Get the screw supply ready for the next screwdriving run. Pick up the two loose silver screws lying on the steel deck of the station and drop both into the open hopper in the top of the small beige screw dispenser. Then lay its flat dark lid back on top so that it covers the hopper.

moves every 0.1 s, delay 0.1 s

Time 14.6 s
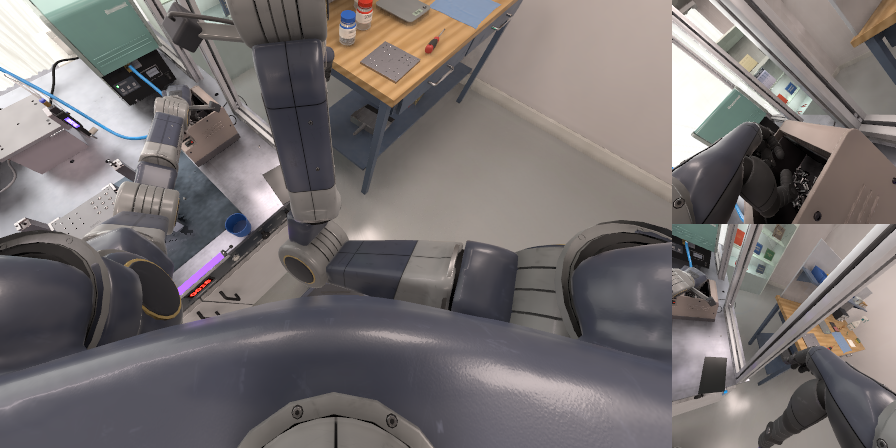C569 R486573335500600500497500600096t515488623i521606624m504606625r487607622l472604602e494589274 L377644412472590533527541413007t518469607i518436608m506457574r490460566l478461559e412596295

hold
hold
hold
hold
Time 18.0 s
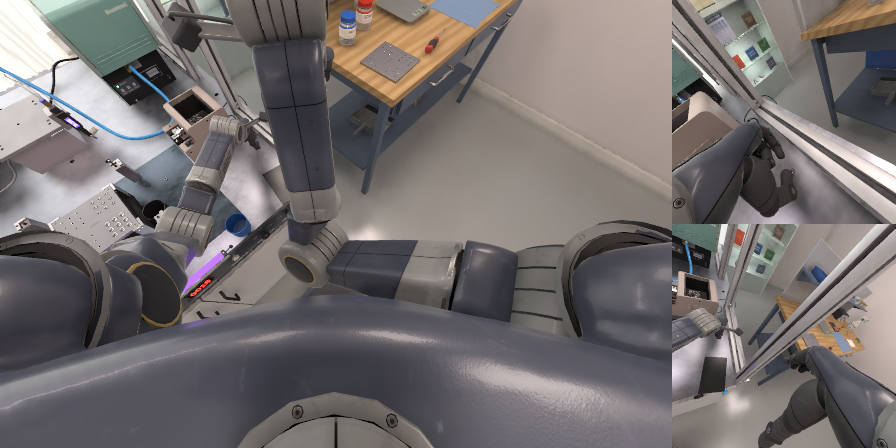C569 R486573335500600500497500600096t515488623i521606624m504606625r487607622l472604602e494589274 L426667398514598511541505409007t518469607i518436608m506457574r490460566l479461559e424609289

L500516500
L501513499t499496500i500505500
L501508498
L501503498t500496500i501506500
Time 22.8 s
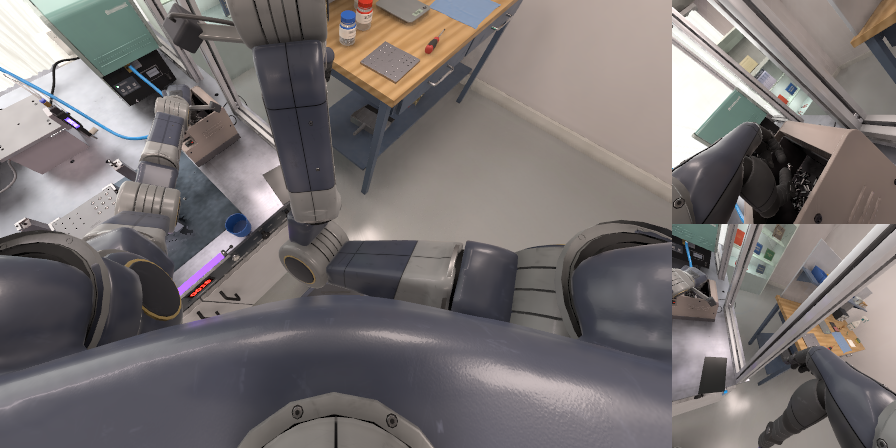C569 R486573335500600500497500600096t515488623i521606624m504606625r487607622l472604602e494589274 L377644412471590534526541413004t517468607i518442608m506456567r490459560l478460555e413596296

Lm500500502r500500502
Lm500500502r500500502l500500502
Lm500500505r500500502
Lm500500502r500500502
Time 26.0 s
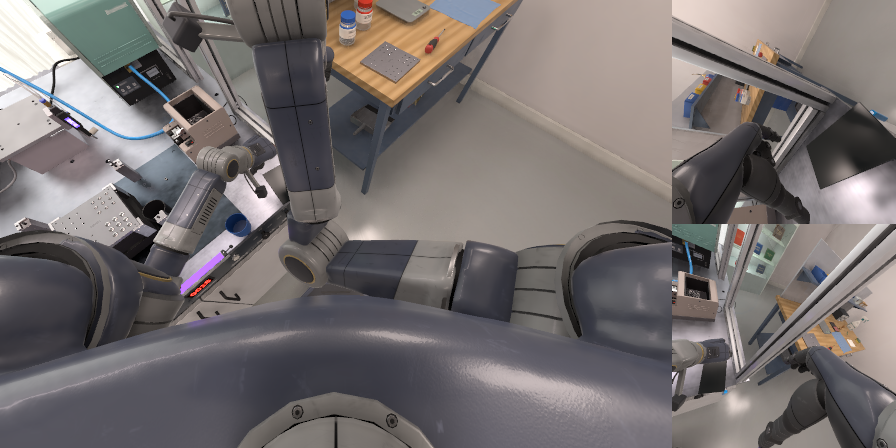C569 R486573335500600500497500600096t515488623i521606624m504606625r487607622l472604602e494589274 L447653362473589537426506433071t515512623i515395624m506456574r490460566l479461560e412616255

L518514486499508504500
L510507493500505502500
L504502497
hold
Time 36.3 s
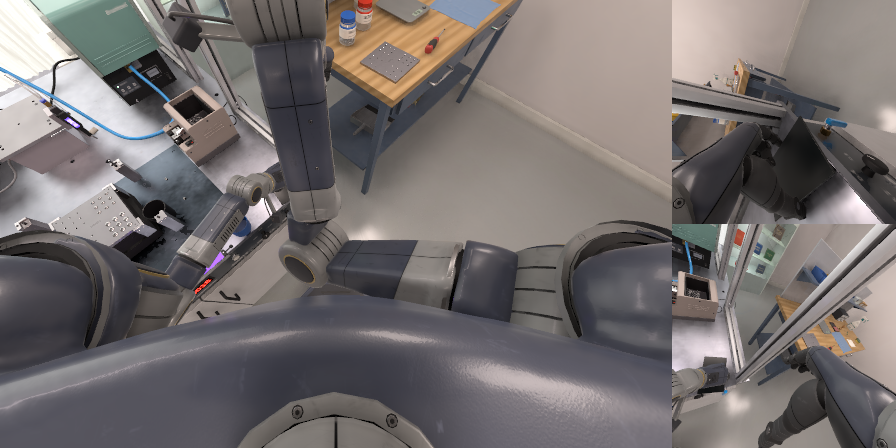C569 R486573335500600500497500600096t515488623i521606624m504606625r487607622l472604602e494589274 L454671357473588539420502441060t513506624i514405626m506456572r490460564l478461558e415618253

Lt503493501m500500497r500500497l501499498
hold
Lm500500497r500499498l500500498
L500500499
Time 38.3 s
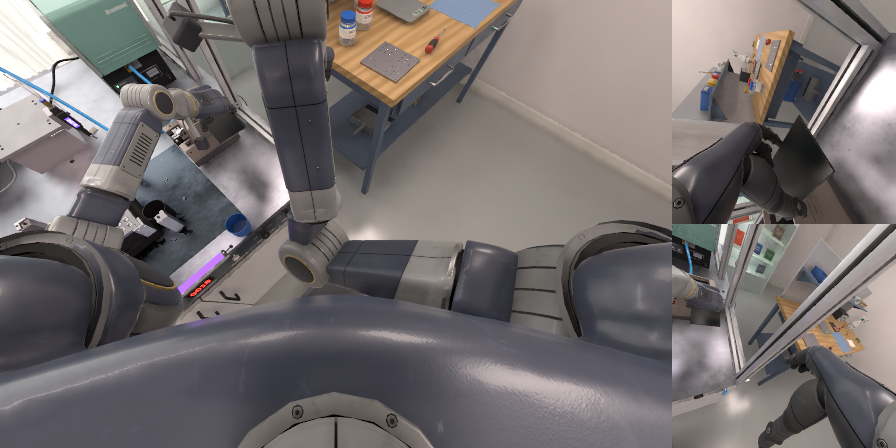C569 R486573335500600500497500600096t515488623i521606624m504606625r487607622l472604602e494589274 L408627389466586539427502432059t514505624i515405625m506456567r490458559l478459553e393590277

L458496529501497501500
L458499529502497502500
L462502527502497502500
L467504523501497501500
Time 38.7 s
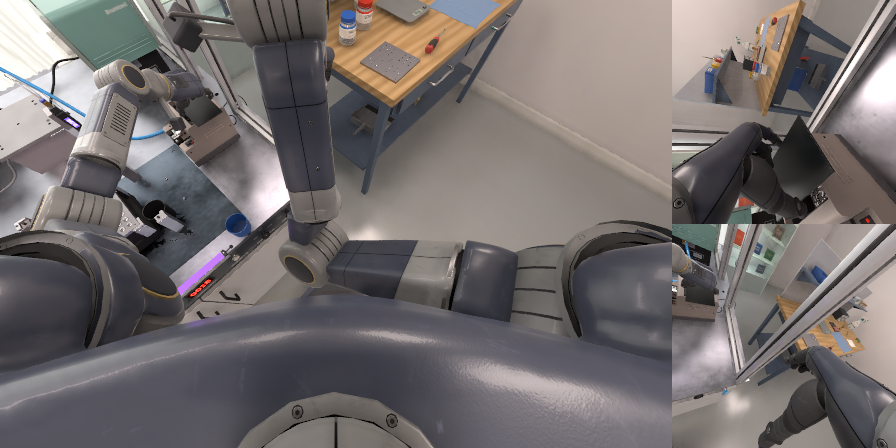C569 R487573335500600500497500600096t515488623i521606624m504606625r487607622l472604602e494589274 L389627402463585538430502429059t514505624i515405625m506456567r490458559l478459553e396584289

L475505517501497501500
L484506511t498493501i501507501
L493505504
hold
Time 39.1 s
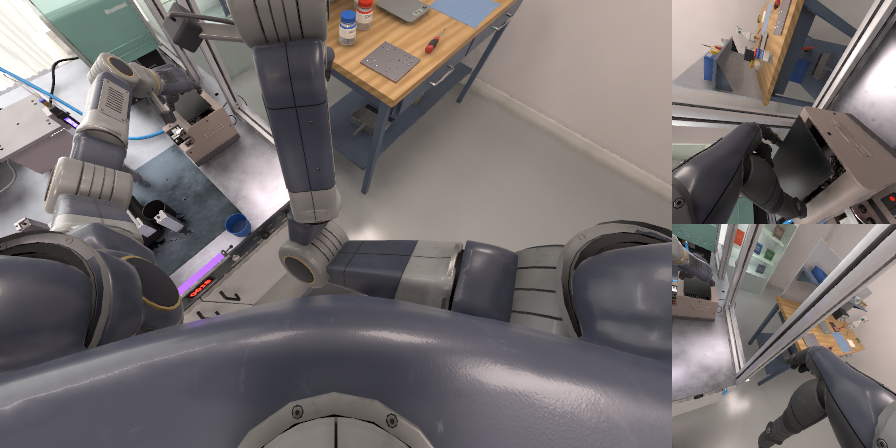C569 R487573335500600500497500600096t515488623i521606624m504606625r487607622l472604602e494589274 L380630407462584538432502427059t513505624i515405625m506456567r490458559l478459553e401580296

hold
Lt501494501
hold
hold
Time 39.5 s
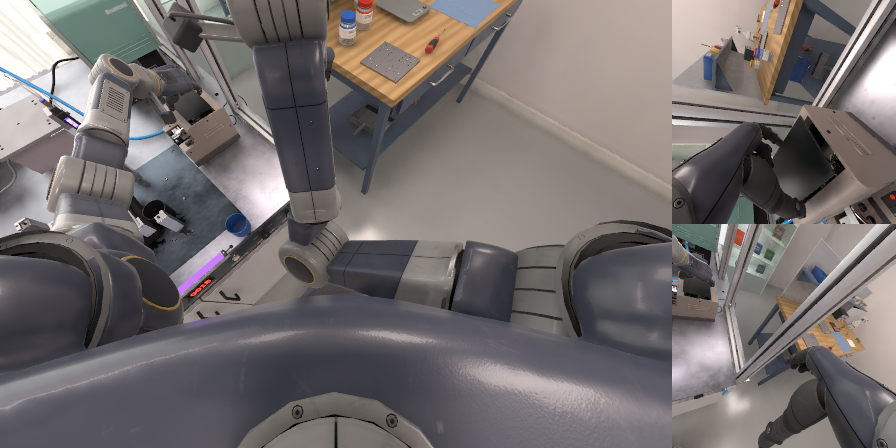C569 R487573335500600500497500600096t515488623i521606624m504606625r487607622l472604602e494589274 L380630407461584538432502427059t513505624i516405625m506456567r490458559l478459553e401581296

hold
L502498498
hold
hold
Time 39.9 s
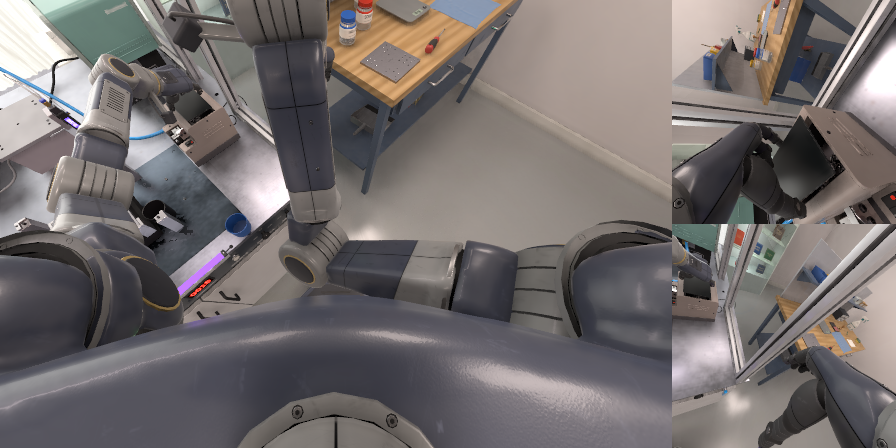C569 R487573335500600500497500600096t515488623i521606624m504606625r487607622l472604602e494589274 L381630407461584538432502427059t514505624i516405625m506456567r490458559l478459553e401581296

L502498498
hold
Lt501493501
hold
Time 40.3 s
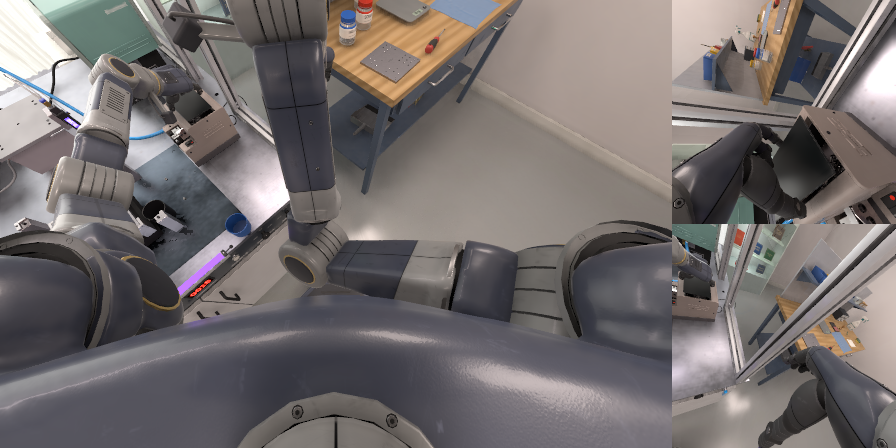C569 R487573335500600500497500600096t515488623i521606624m504606625r487607622l472604602e494589274 L381630407461584538432502427059t514505624i516405625m506456567r490458559l478459553e401581296

hold
hold
hold
hold
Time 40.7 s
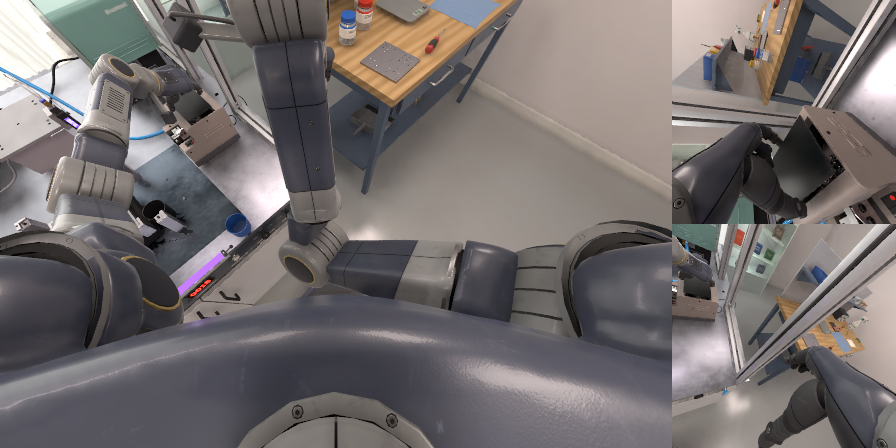C569 R487573335500600500497500600096t515488623i521606624m504606625r487607622l472604602e494589274 L381630407461584538432502427059t514505624i516405625m506456567r490458559l478459553e401581296

L502502498
L503507499
L504508498
L504505497500499501500
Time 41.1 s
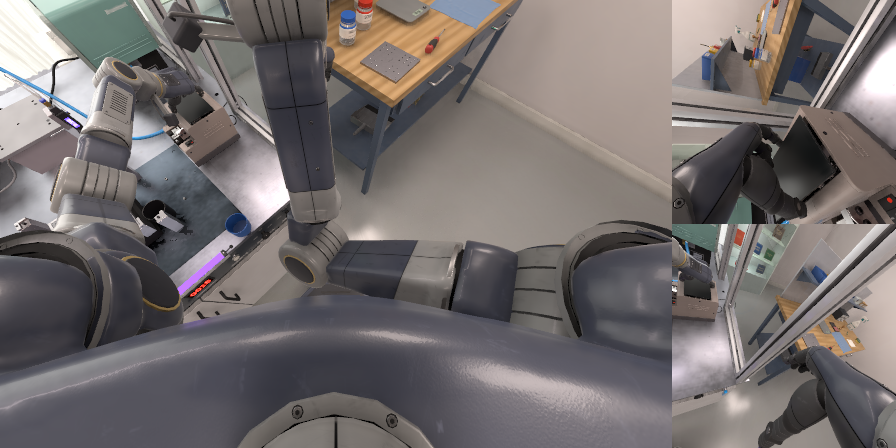C569 R487573335500600500497500600096t515488623i521606624m504606625r487607622l472604602e494589274 L381632407461584538432502427059t514505624i516405625m506456567r490458559l478459553e402582296

L504502496
L504500496
hold
L503498497t503493502i500507501
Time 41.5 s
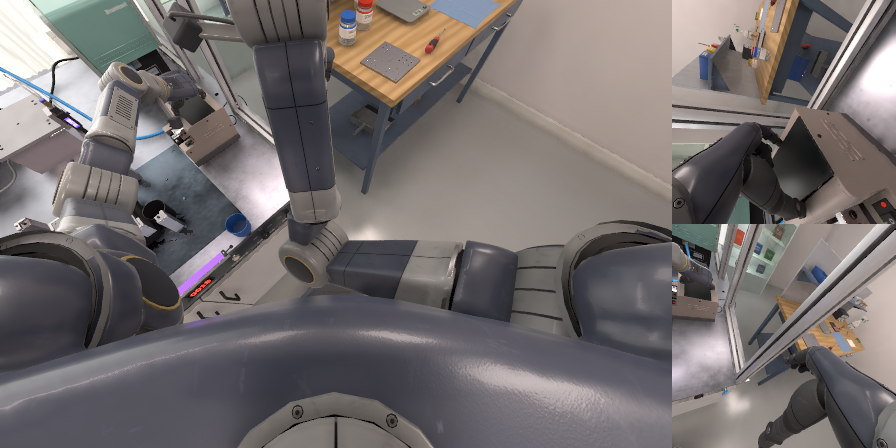C569 R487573335500600500497500600096t515488623i521606624m504606625r487607622l472604602e494589274 L382633406460584537433501426059t513505624i515405625m506456567r490458559l478459553e401583295

hold
hold
hold
hold
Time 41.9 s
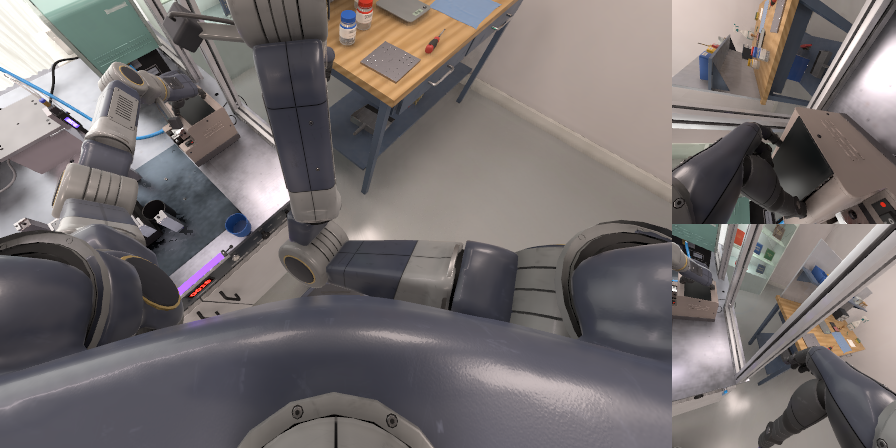C569 R487573335500600500497500600096t515488623i521606624m504606625r487607622l472604602e494589274 L382633406460584537433501426059t514505625i515405625m506456567r490458559l478459553e401583295

hold
L502498498t502494501i500506501
L502497498t501498500i500502500
Lt500501500i500499500
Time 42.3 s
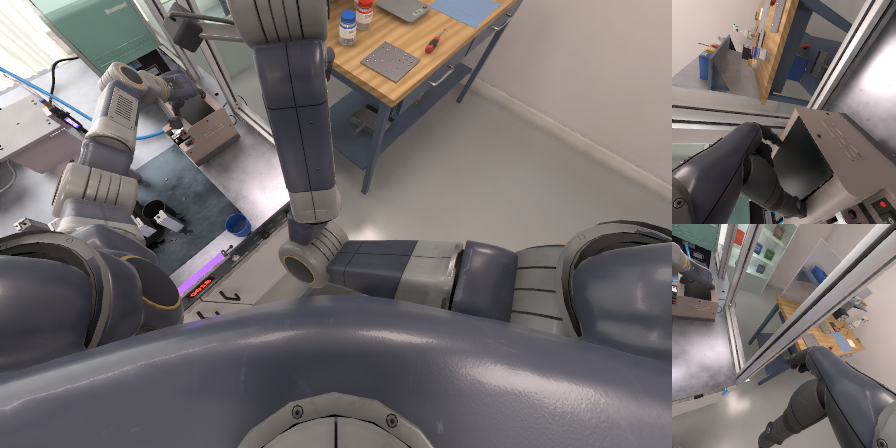C569 R487573335500600500497500600096t515488623i521606624m504606625r487607622l472604602e494589274 L382633406460584537433501426059t514505624i514405625m506456567r490458559l478459553e401583295

L502497498t500502500i500498500
L502496498t500503500i500497500
L501494498t500505499i500491499m500500502r500500502l500500501
L501489497t501504499i501492499m500500505r500500503l500502503
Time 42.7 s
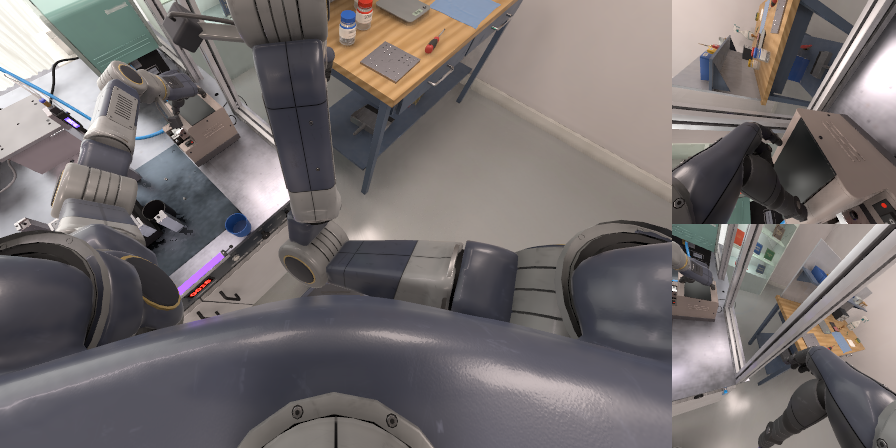C569 R487573335500600500497500600096t515488623i521606624m504606625r487607622l472604602e494589274 L382632406460584537433501426066t514509624i514399625m506456567r490458559l478459554e400583295

L504482496t501503499m500500506r500500504e492493496
L510474491500500499500l501501503e487492491
L517470484499500497500t501501500m500500503l501501502
L524473476497500496500r499500502l500500502
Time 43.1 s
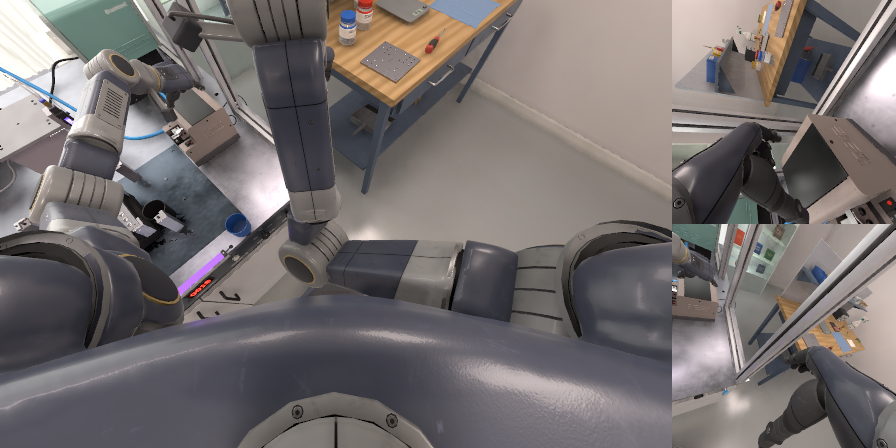C569 R487573335500600500497500600096t515488623i521606624m504606625r487607622l472604602e494589274 L386622403462585537433502426071t515512623i515395624m506456573r490458563l479461557e395581290

L528478472496500496500l500500502
L530481471495501496500
L531481471495501495500r500501501e489496486
L529482473495500495500
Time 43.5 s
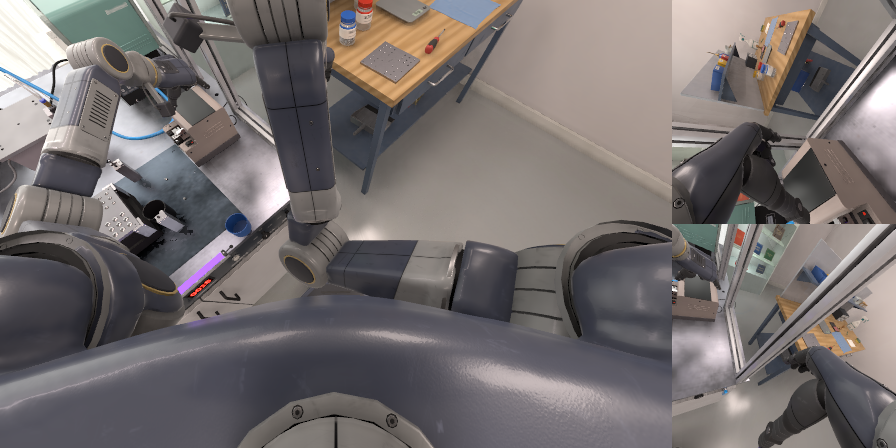C569 R487573335500600500497500600096t515488623i521606624m504606625r487607622l472604602e494589274 L399614391468589532432502427072t515512623i515395624m506456574r490459565l479461559e389580281

L525483476496500496500
L519487481497500497500r500501501
L513492487498500498500
L508496494
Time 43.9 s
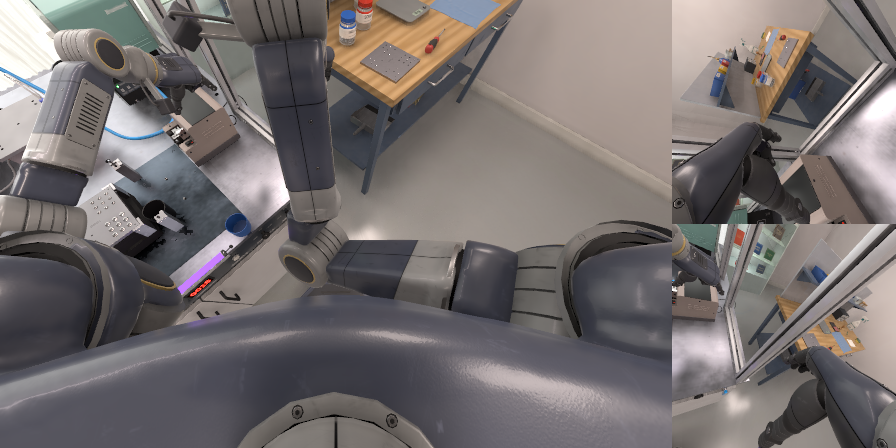C569 R486573335500600500497500600096t515488623i521606624m504606625r487607622l472604602e494589274 L407608383472592528432502426072t515512623i515395624m506456574r490460566l479461559e387579278

L503498498
hold
hold
hold
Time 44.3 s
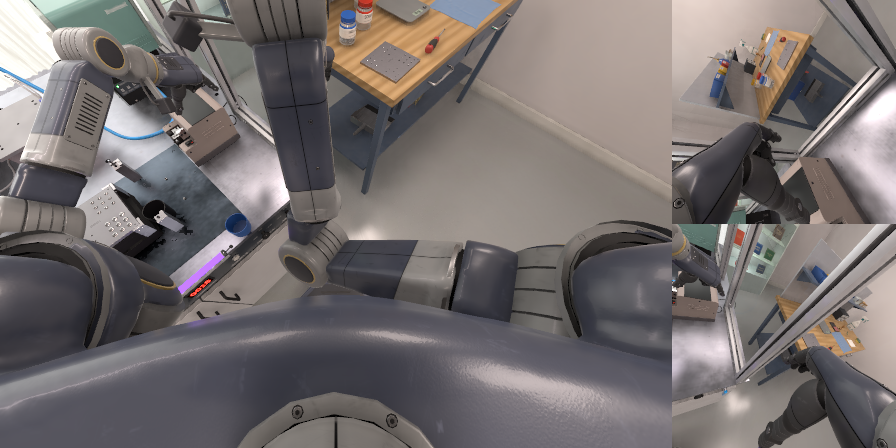C569 R486573335500600500497500600096t515488623i521606624m504606625r487607622l472604602e494589274 L408608382472592528432502426072t515512623i515395624m506456574r490460566l479461559e387579278

hold
hold
hold
hold
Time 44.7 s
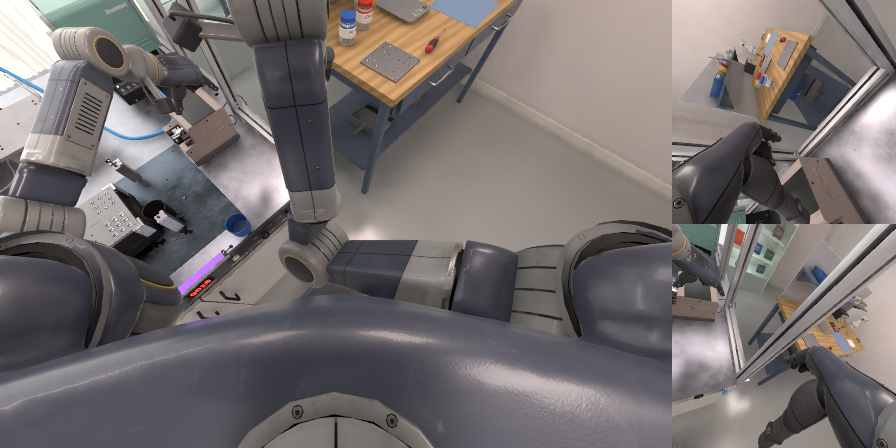C569 R487573335500600500497500600096t515488623i521606624m504606625r487607622l472604602e494589274 L408608383472592528432502426072t515512623i515395624m506456574r490460566l479461559e387579278

hold
hold
hold
hold
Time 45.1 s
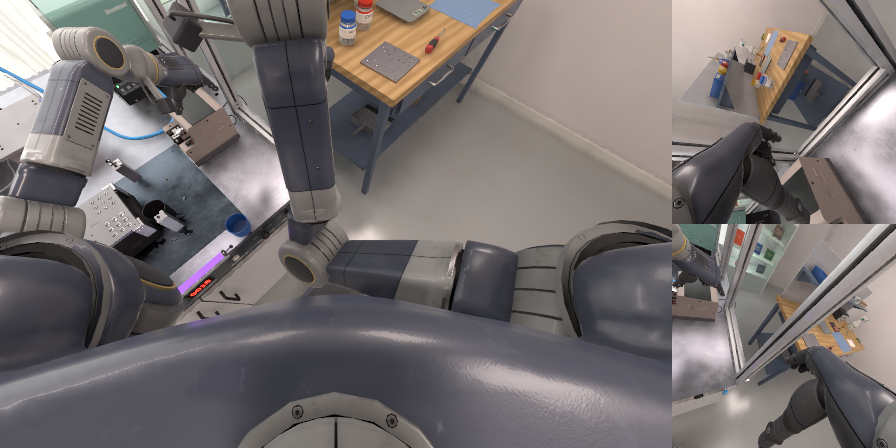C569 R487573335500600500497500600096t515488623i521606624m504606625r487607622l472604602e494589274 L408608383472592528432502426072t515512623i515395624m506456574r490460566l479461559e387579278

hold
hold
hold
hold
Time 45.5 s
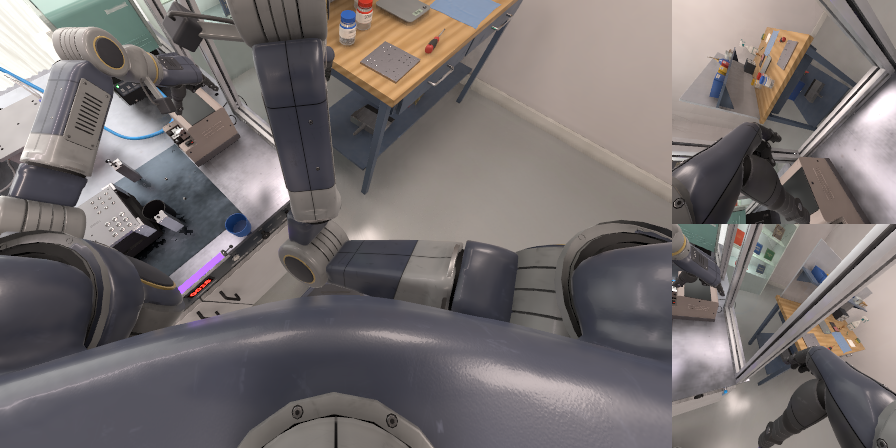C569 R487573335500600500497500600096t515488623i521606624m504606625r487607622l472604602e494589274 L408608383472592528432502426072t515512623i515395624m506456574r490460566l479461559e387579278

done
